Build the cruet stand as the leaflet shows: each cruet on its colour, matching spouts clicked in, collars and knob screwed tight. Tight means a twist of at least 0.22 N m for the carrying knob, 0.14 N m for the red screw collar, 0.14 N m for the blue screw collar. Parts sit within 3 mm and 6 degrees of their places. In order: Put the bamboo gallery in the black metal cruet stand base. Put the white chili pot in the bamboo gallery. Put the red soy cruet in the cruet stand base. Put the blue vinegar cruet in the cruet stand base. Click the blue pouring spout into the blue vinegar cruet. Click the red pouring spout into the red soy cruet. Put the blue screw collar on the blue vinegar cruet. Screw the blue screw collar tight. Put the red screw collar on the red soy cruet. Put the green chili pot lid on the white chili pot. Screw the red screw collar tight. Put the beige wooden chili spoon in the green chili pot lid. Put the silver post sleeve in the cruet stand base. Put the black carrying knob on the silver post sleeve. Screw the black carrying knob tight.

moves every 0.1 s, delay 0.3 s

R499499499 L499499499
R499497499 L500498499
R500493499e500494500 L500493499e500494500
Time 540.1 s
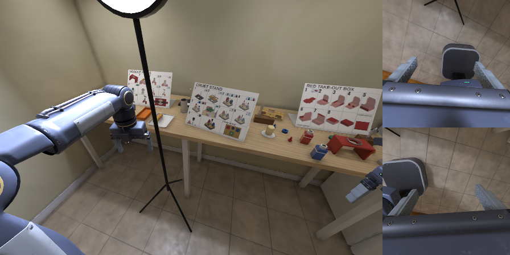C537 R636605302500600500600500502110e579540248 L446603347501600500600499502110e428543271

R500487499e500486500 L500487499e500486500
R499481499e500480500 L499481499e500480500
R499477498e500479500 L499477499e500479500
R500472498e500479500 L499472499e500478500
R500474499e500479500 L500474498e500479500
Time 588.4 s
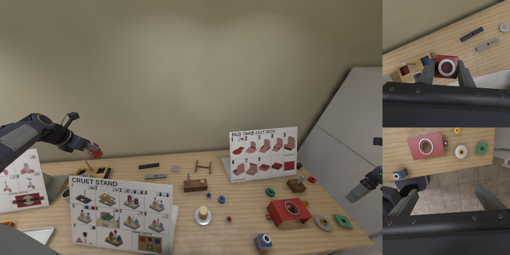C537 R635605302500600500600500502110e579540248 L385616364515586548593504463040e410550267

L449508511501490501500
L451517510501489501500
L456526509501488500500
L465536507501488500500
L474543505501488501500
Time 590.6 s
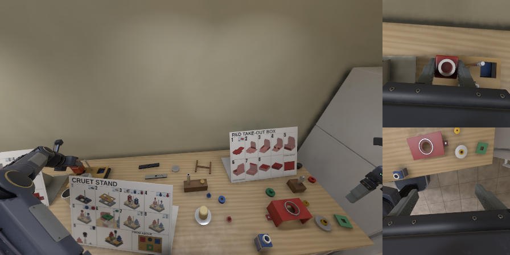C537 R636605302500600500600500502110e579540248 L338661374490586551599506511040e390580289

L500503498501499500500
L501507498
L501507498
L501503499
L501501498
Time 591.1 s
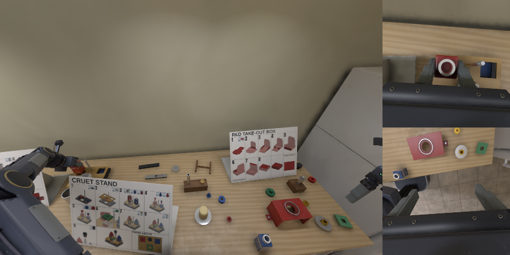C537 R636605302500600500600500502110e579540248 L338663374489585551599505512040e390580289

L502500498
L503500497
L503500497
L502500498
L500501498499500499500
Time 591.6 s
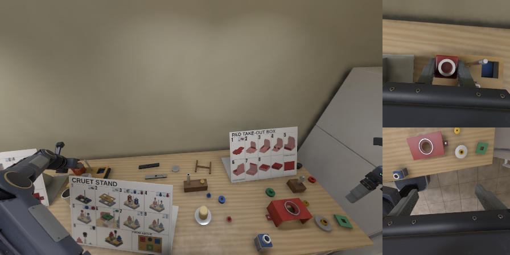C537 R636605302500600500600500502110e579540248 L338664374489585551599505512040e390580289

L498504500496500496500
L496506501494500493500
L497505501
hold
hold
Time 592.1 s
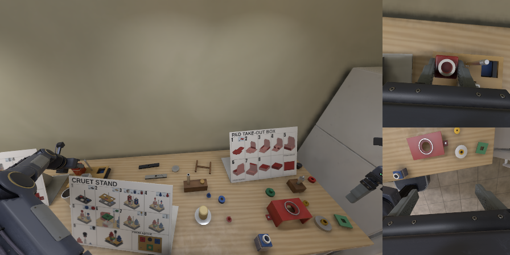C537 R636605302500600500600500502110e579540248 L338666374493587549599502511040e389582290

L501497499500500500500
hold
hold
L501504499
L501509499
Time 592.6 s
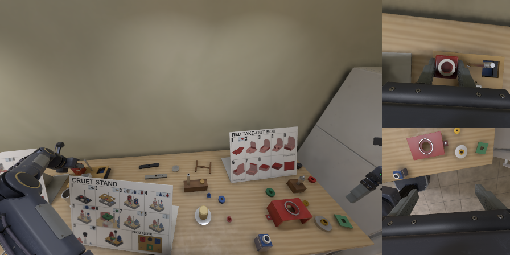C537 R636605302500600500600500502110e579540248 L337667374495588547599500511040e389586292

L500510499
L500507499
hold
L501501498
hold
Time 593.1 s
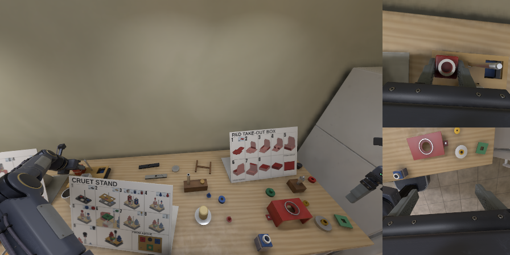C537 R636605302500600500600500502110e579540248 L337670374495588547599500511040e388587292

hold
L501501499499500500514
hold
hold
hold
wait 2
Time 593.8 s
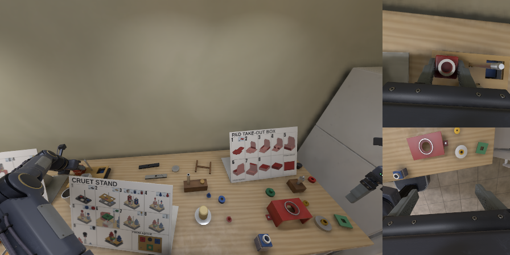C537 R636605302500600500600500502110e579540248 L337671374495588546599500511053e388588293

L500493499
L500481499
L500466499500501500500
L501452498500503500500
L506447497499506500500
L513445497499509500500
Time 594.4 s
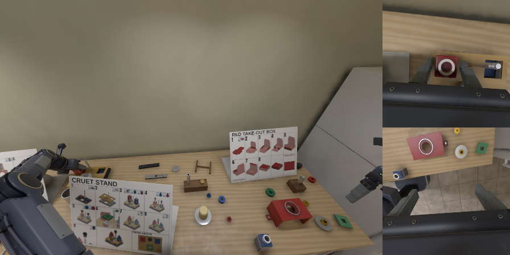C537 R636605302500600500600500502110e579540248 L337666374495589546599500511054e389585292

L523448496499511500505
L532453494498512500500
L542463492498513500500
L549475491499512500500
L553485490499511500500
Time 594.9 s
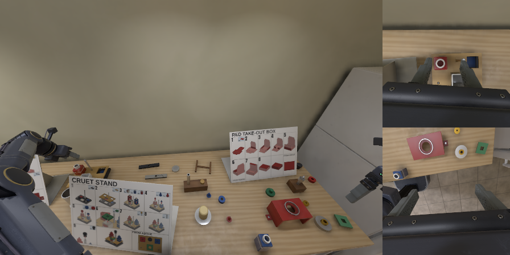C537 R636605302500600500600500502110e579540248 L344639373502589545600500496054e395572287

L557493490498510500500
L557498490498509500500
L556500490499509500500
L556500490499509500500
L557500490498509501503
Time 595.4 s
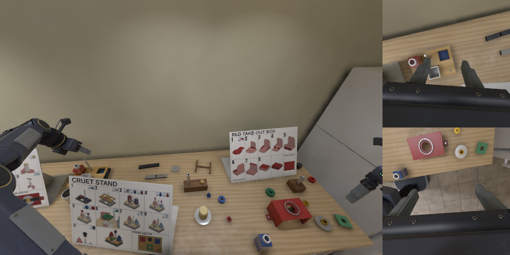C537 R635605302500600500600500502110e579540248 L372629369510591541597500476059e405556277

L557499490498509501500
L557499489499509500500
L554499489499509500496
L554500489499509500500
L556500489499509500500
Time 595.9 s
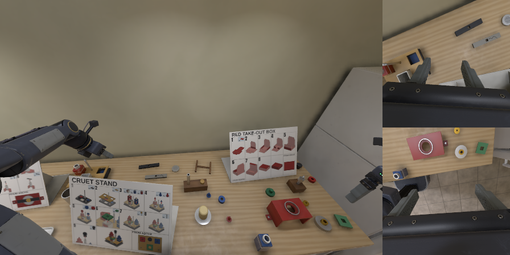C537 R635605302500600500600500502110e579540248 L400629365515592537592501461060e412550271

L555499489498509500500
L555499489499509500504
L555500487499509500500
L555500485499509500500
L555499484499509501500
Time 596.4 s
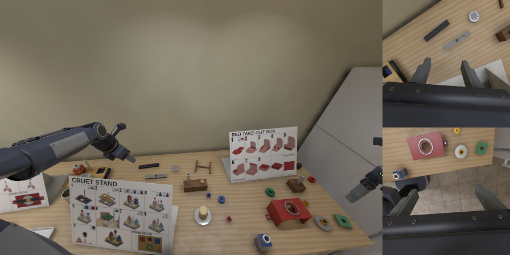C537 R635605302500600500600500502110e579540248 L431629360520592532584501446056e418546268

L553500482499509501500
L552500480499509500500
L552500478499509500500
L551499476499509501500
L549499474499509501500
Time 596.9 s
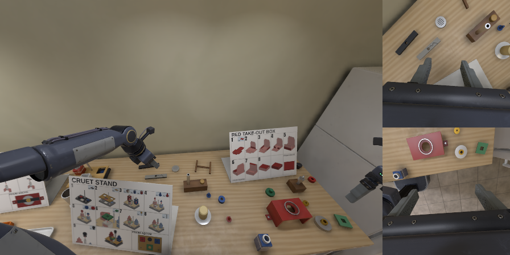C537 R635605302500600500600500502110e579540248 L461630353523593527574501433056e422544269

L550499472499509501500
L549499473500509501500
L550499472500509500500e513501515
L550500471499509500500
L548500472499509501500
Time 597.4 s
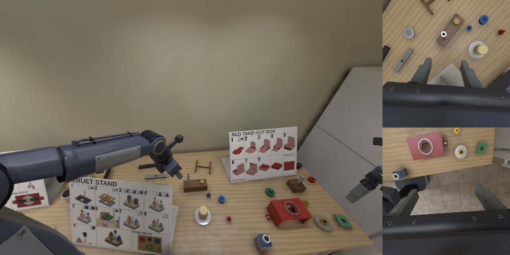C537 R635605302500600500600500502110e579540248 L489630340526594521562501422056e427543272

L550499471499510501500
L549499472499509501500
L549500472500509500500
L548500472500509500500
L548500472499509501500
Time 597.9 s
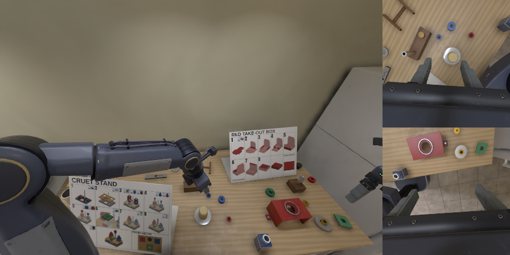C537 R635606302500600500600500502110e579540248 L516630325527595515548501412056e437544281

L549500471499509501500
L549500471499509501500
L547500473500509500500
L546504472500510500500
L545511472500511501500
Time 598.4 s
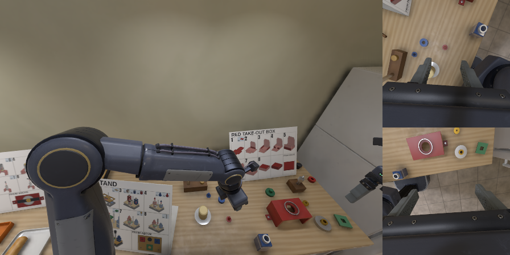C537 R635606302500600500600500502110e578540248 L544630311527596510532501405056e456546289

L541522475499511501500
L533534480499511501500
L523545486500511501500
L512552492500511500500
L505549496500508500500
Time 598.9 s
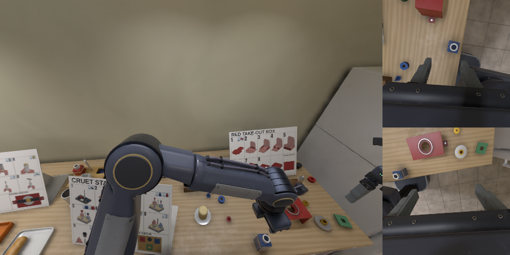C537 R635606302500600500600500502110e578540248 L569636297525597503514500401056e479554293

L500539499500504500500e514518510
L498523499e507511506
L498509499
hold
hold
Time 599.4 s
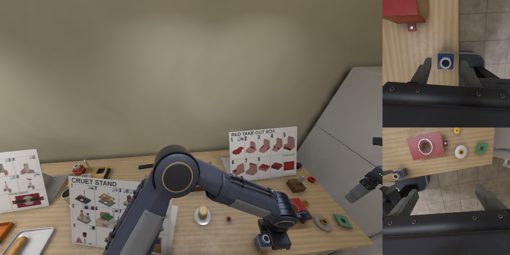C537 R635606302500600500600500502110e578540248 L576662293524597499497499400056e494566298

hold
hold
hold
L498499499
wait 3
L498507500500498500500
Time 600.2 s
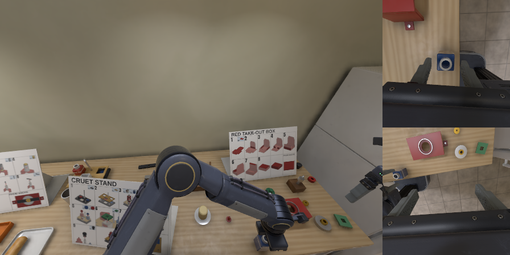C537 R635605302500600500600500502110e578540248 L575663293524597499498500400056e494566298

L498515500500497500500
L499521499500496500500
L499523499500496499500
L499520499500497499500
L499513499
L499506499
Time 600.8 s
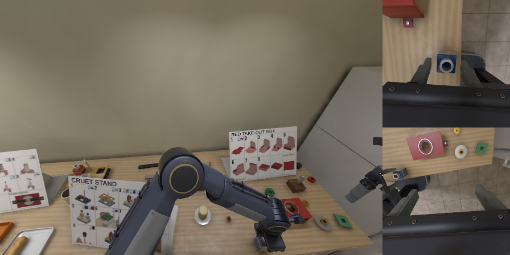C537 R635605302500600500600500502110e578540248 L575670293524597500502499400056e497569298

hold
hold
L499499499500500500460
L499499499500500500460
L499499499500500500460
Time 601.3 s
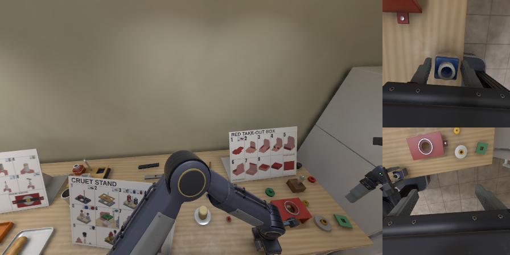C537 R635605302500600500600500502110e578540248 L575675293525597500504499400056e499570298

hold
hold
L499499499500500500460
L499499499500500500490
L499499499500500500490
L499499499500500500490
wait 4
L499489499
L498477499
L498463500
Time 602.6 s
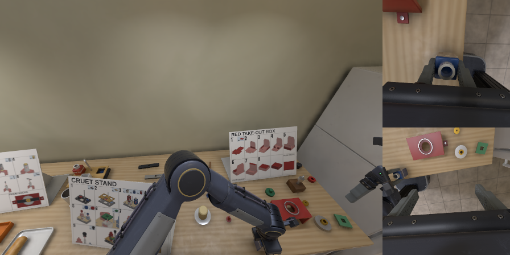C537 R635605302500600500600500502110e578540248 L575675293524597500504499400040e499570298

L499456499
L500460499
L499472499
L499485499
hold
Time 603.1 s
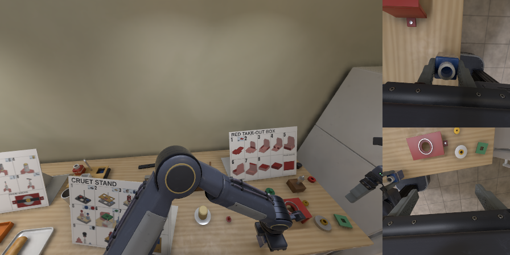C537 R635605302500600500600500502110e578540248 L575661293525597500504499400040e493564296

hold
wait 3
L499500499
hold
hold
hold
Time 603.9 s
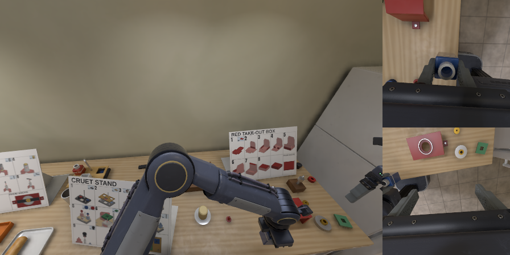C537 R635605302500600500600500502110e578540248 L575653293524597500504499400040e491562296

L499487499501498500500
L497474500501495500500
L490461504500492499500
L481457510500489499500
L469465518501488500500e467482497
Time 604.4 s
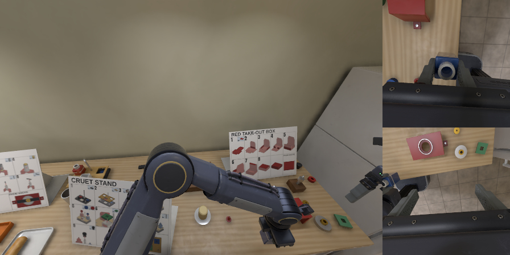C537 R635605302500600500600500502110e578540247 L575650293524597501506500400040e490561295

L460477524501488500500e463484499
L455488528500489500500
L452495529500490500500
L451499528501490500500
L452499527501490500500
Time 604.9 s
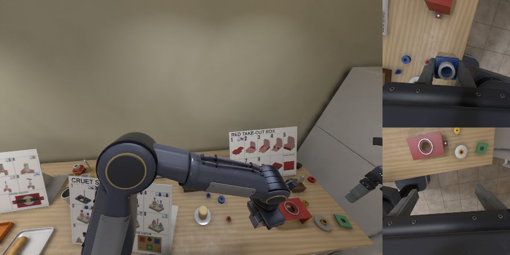C537 R635606302500600500600500502110e578540248 L560633302525597507527500404040e475551292

L452499527501490501500
L452500528500490501500
L452499527500491500500
L450499528501490500500
L450498528501490500500
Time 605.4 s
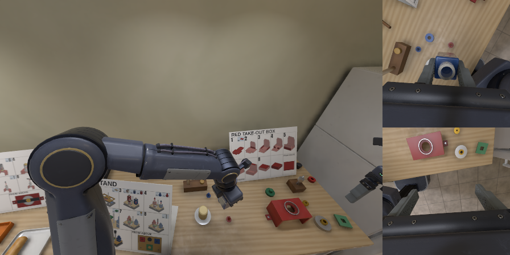C537 R635605302500600500600500502110e578540248 L535633318523597512544501410040e454546289

L451498528501490500500
L452499528501490500500
L452500527501490500500
L452499526500491500500
L452498526500491500500
